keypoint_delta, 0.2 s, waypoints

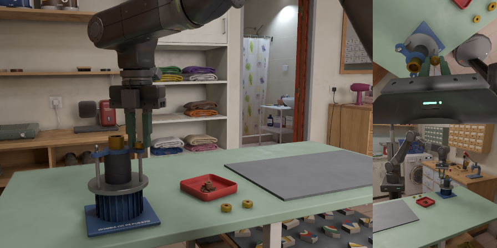R -103 141 661, 0 100 -1, 96 0 -28, 24. Camera 318, 0 16 99, 100 1 0

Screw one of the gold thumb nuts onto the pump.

R500501500505499478497499522
